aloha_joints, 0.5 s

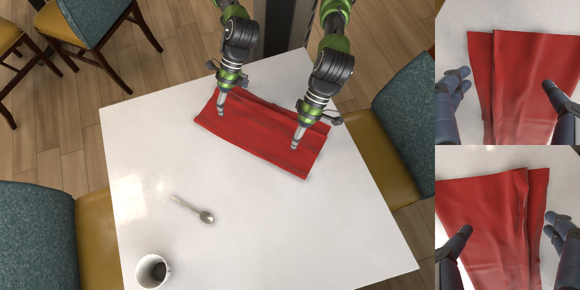R joints -43 5 99 -30 -76 -132, 451 56 38, 0 0 -100, -100 9 0, 110, tips 0 -63 146, 12 64 147, -12 64 147. L joints 16 -10 114 14 -67 158, 455 303 39, 0 0 -100, 100 -8 0, 110, tips 0 63 146, 12 -63 147, -12 -64 147. Torso joints 607. Camera 886 342 879, -29 -27 -92, -48 87 -10
[0.281, -0.166, 1.993, 0.249, -1.173, 2.761, 0.87, 0.000, 0.063, 0.146, 0.012, -0.063, 0.147, -0.012, -0.064, 0.147, -0.755, 0.086, 1.721, -0.515, -1.334, -2.298, 0.87, 0.000, -0.063, 0.146, 0.012, 0.064, 0.147, -0.012, 0.064, 0.147, 0.607]

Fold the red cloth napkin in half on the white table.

[0.283, -0.163, 1.999, 0.249, -1.185, 2.764, 0.87, 0.000, 0.063, 0.146, 0.012, -0.064, 0.147, -0.012, -0.064, 0.147, -0.754, 0.090, 1.728, -0.513, -1.345, -2.305, 0.80, 0.000, -0.064, 0.146, 0.012, 0.050, 0.148, -0.012, 0.050, 0.148, 0.607]
